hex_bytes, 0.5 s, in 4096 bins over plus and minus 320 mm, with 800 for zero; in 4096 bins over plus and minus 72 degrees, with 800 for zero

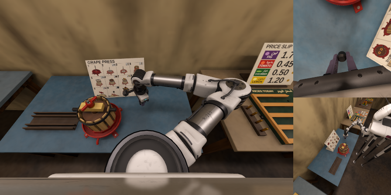R -34 572 368, 1 100 1, -50 0 87, 25. Base. Head 0 54. Camera 1466, 0 81 58, 100 0 0

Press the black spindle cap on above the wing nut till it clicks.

AD684361B800800800FFF800800800800800
